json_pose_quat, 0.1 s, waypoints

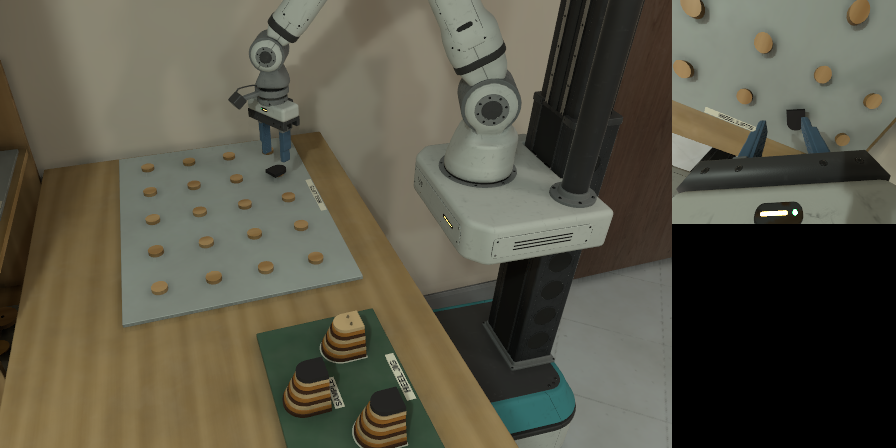R 475 -144 84, 0 1 -100, 55 -84 -1, 48. Base. Camera 630 1005 709, -20 -79 -58, -97 25 0
{"arm": {"position": [0.475, -0.144, 0.084], "rotation": [0.004, -0.958, -0.287, -0.004], "gripper": 0.048}, "base": [0.000, 0.000, 0.000]}

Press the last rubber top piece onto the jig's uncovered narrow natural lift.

{"arm": {"position": [0.477, -0.167, 0.056], "rotation": [0.000, -0.963, -0.270, -0.002]}, "base": [0.000, 0.000, -0.001]}
